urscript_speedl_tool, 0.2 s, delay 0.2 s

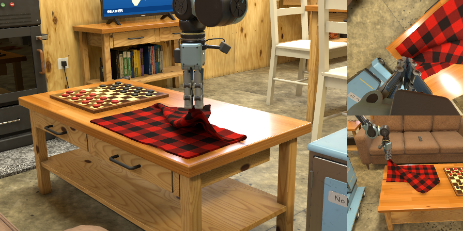R 45 304 1200, 0 100 1, 20 -1 98, 3. Camera 903, -1 27 96, 100 3 0

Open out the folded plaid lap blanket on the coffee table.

speedl(in_tool([-0.001, -0.013, 0.021, 0.03, -0.02, -0.06]), a=5)
rq_move(243)
